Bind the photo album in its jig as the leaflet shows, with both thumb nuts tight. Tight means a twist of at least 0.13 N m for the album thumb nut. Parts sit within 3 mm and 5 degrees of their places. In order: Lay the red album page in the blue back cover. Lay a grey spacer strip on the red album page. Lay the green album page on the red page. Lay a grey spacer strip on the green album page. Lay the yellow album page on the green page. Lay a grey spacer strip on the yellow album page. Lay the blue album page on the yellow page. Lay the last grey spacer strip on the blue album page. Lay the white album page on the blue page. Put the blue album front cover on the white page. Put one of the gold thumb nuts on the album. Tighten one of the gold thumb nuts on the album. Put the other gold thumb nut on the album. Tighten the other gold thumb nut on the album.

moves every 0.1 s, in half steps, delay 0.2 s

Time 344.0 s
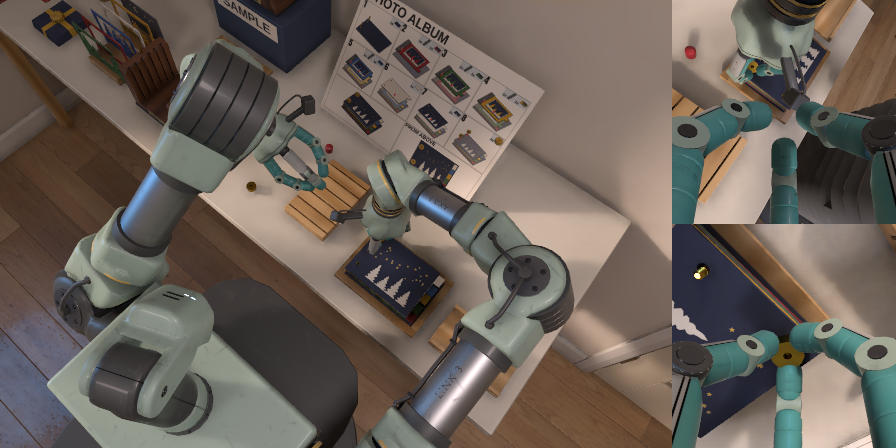C565 R529733352500600501543499590014t500488645i516504645m489511645e565649297 L497689361566567465526437427019t500518647i515491647m485491647e475602332

R498496499500514500500
R498496499500510500500i460491470m529471470
R497496501500508500500
R499496502503508499500t501523483i459492469m533482471
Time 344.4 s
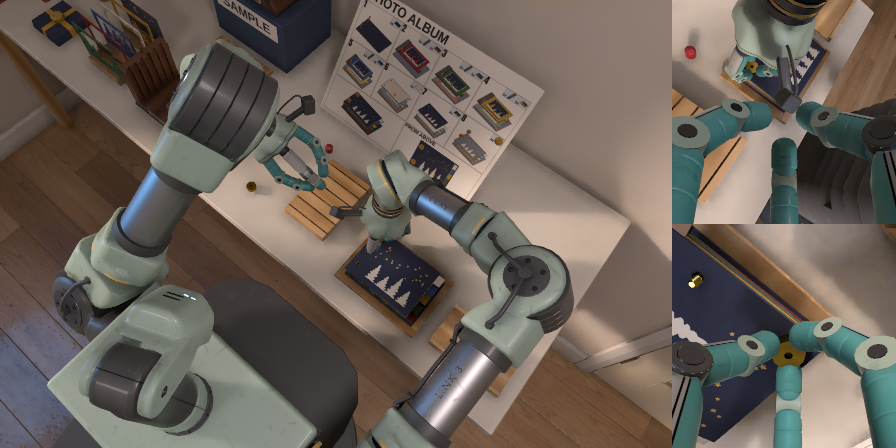C565 R529733352500600500551500586010t500491644i516503645m486503644e565649297 L497689361566567465526437427019t500518647i515491647m485491647e475602332

R504500502501508498500t500516489i476484479m527498483
R519504506503512497500t500508496i490480487m518506491
R503500499500500500500t500478514i523496517m492519515
Ri522495516m494518513
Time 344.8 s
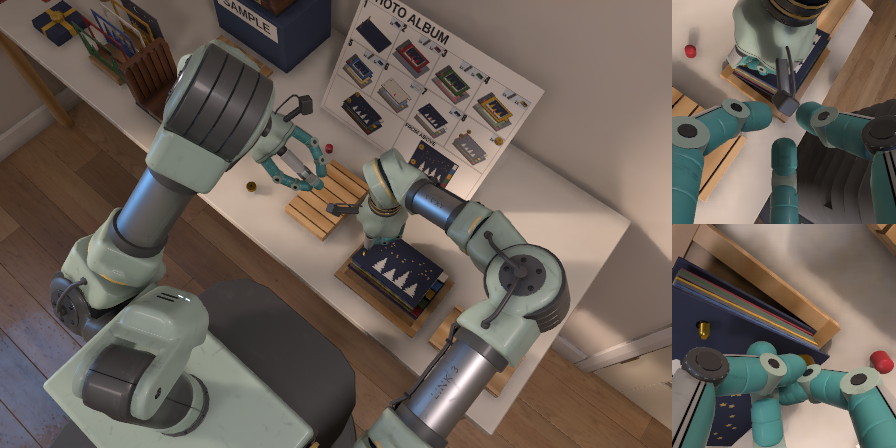C565 R528732353500600501555499584010t500507633i484509630m500485633e565648298 L497689361566567465526437427019t500518647i515491647m485491647e475602332

Ri520495514m497518511
Ri513498510m505513504
Rt500503501i507498503m512509498
hold
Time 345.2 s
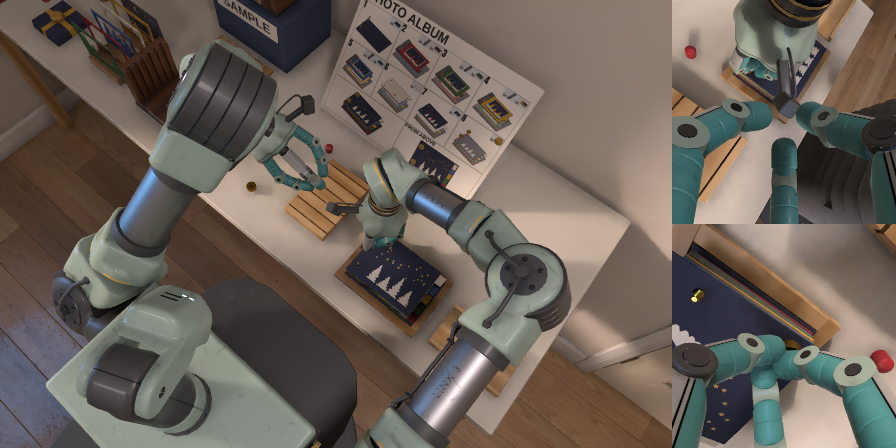C565 R528732352500600500554500584003t500491644i495503641m489490645e565648298 L497689361566567465526437427019t500518647i515491647m485491647e475602332

R503500499t500505500i505497502m513509497
R504496500t500504499i503498501m511503496
R504492502t500501500i504499502m509504497
R504490502t500499501i507500503m505506499
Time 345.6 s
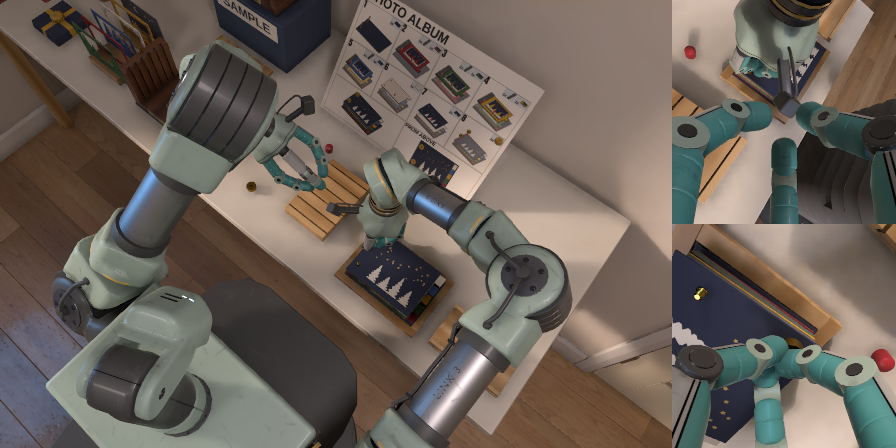C565 R528732352500600500554500584001t500494644i495505641m489492645e565648298 L497689361566567465526437427019t500518647i515491647m485491647e475602332

R501490498t500488502i517505505m496511501
Rt500480502i525510505m487516501
hold
Ri514504501m489513500
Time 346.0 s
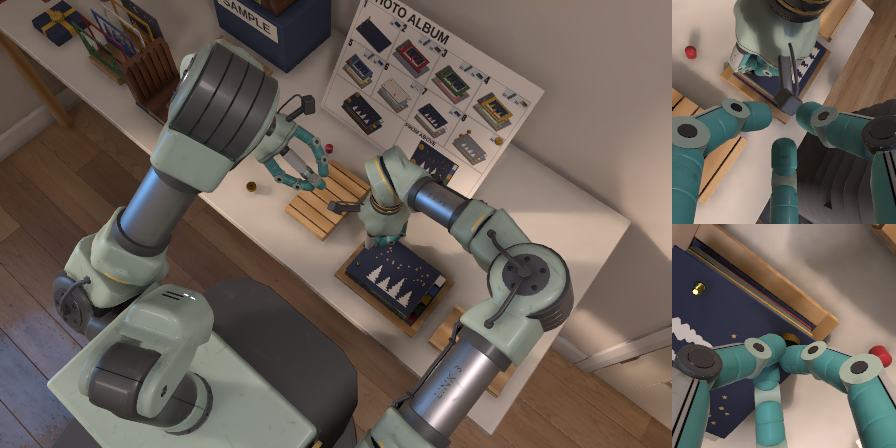C565 R528731352500600500554500584013t500485646i508509645m484498646e565647297 L497689361566567465526437427019t500518647i515491647m485491647e475602332

Rm497510500
Rm501506500
R501498498500492500500
R503500499500480500500
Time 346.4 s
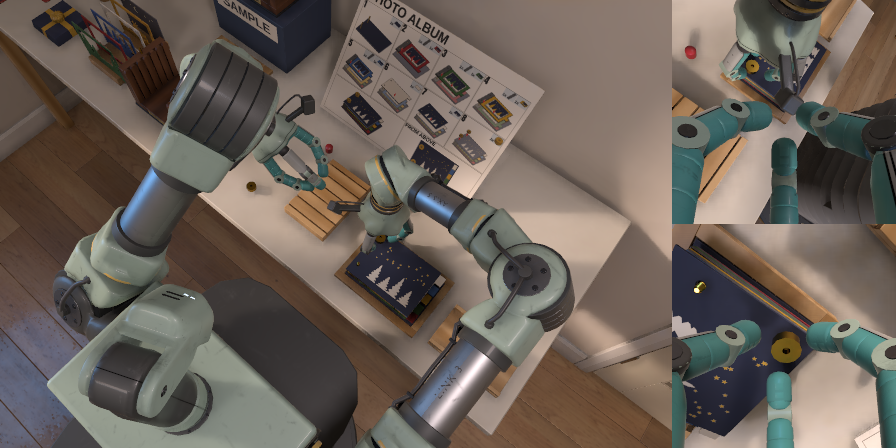C565 R528730352500600500554500584036t500474647i522513646m476513646e565647297 L497689361566567465526437427019t500518647i515491647m485491647e475602332

R504500500500470500500
R505502498500464500500
R505502498500462500500
R505502498500462500500
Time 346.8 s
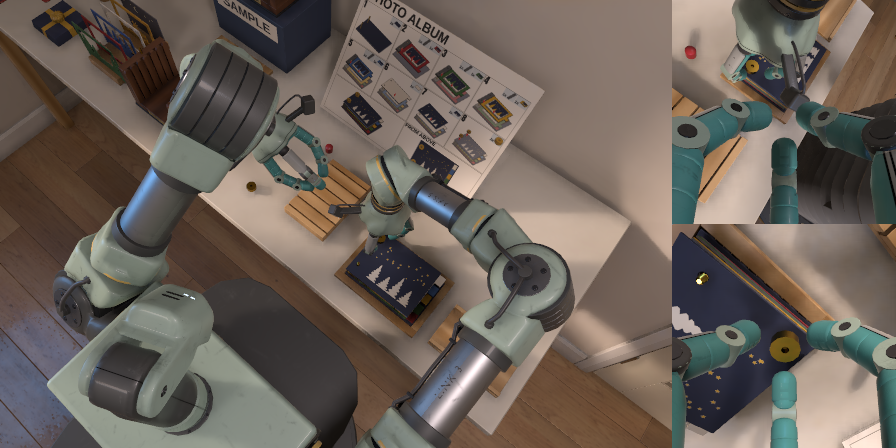C565 R529731353500600500542500591035t500474647i522513646m478513646e565647297 L497689361566567465526437427019t500518647i515491647m485491647e475602332

R504504500500470500500
R503506499
R501508498
R499508497
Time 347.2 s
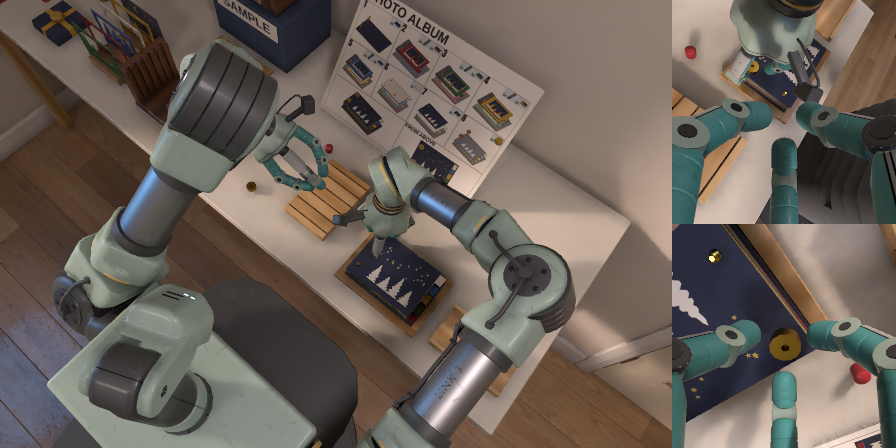C565 R530732353500600500525500597035t500474647i522513646m478513646e565647297 L497689361566567465526437427019t500518647i515491647m485491647e475602332

R499506497
hold
hold
hold
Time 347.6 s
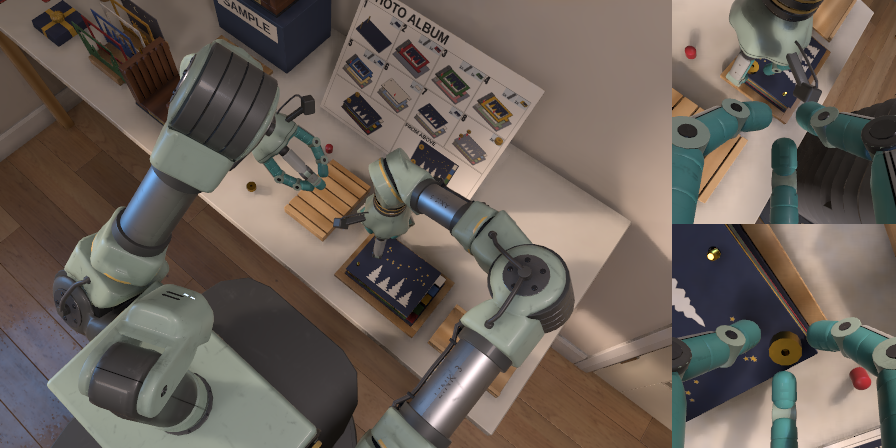C565 R530733353500600500524500597035t500474647i522513646m478513646e565648297 L497689361566567465526437427019t500518647i515491647m485491647e475602332

R497500497
R494500498t500505500i497498501m502498501
Rm503498501
Rt500506500i496497500m504498500
R499498497t500506500i495497500m505497500
